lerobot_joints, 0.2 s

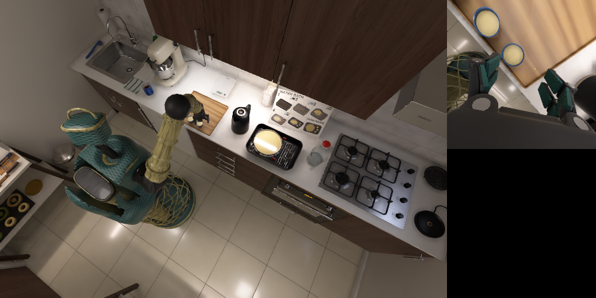R joints 148 8 14 123 -29 -20 -6, 640 -125 130, 14 10 -99, 64 -77 1, 84. Torso joints 694. Base. Camera 48 -779 1544, 31 24 -92, 55 -83 -3
{"j1.pos": 147.5, "j2.pos": 7.8, "j3.pos": 14.4, "j4.pos": 122.9, "j5.pos": -28.6, "j6.pos": -20.2, "j7.pos": -6.2, "grip.pos": 75, "t1.pos": 693.9, "forward.pos": 0.0, "left.pos": 0.0, "turn_left.pos": 0.0}

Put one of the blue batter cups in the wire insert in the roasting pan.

{"j1.pos": 146.4, "j2.pos": 4.8, "j3.pos": 16.1, "j4.pos": 122.2, "j5.pos": -26.8, "j6.pos": -18.6, "j7.pos": -3.7, "grip.pos": 75, "t1.pos": 693.9, "forward.pos": 0.0, "left.pos": 0.0, "turn_left.pos": 0.0}
